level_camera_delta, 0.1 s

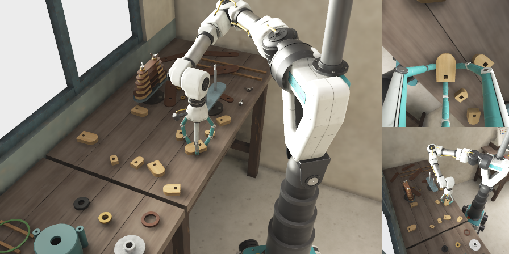R -1 1037 1165, 0 100 0, 6 0 100, 53, tips 0 -33 199, 30 18 199, -27 16 199. Base. Camera 1051, -2 63 78, 100 3 0

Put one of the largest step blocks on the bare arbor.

R500487501500500500485t500506499i493493499m504498499 B500500500
